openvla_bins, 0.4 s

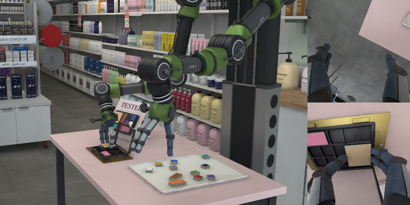R -205 185 1909, -1 98 19, -46 -18 87, 54, tips 0 -36 145, 12 35 146, -12 35 146. L 1 138 1251, -22 97 -3, 68 17 72, 126, tips 0 75 145, 12 -74 147, -12 -74 147. Base. Camera 1439, 1 -98 -19

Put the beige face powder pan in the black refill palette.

128 128 128 128 128 128 128 128 117 129 128 138 129 128 138 129 128 128 128 128 128 128 255 128 128 128 128 128 128 128 128 128 128 128 128
